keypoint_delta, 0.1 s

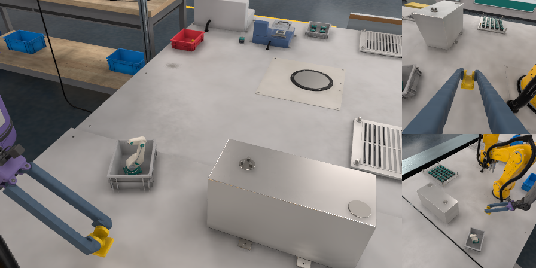R -286 802 562, 69 71 -18, -25 0 -97, 44. Camera 912, 0 63 78, 100 0 0

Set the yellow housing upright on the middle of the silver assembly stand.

R504496501497499491502499509
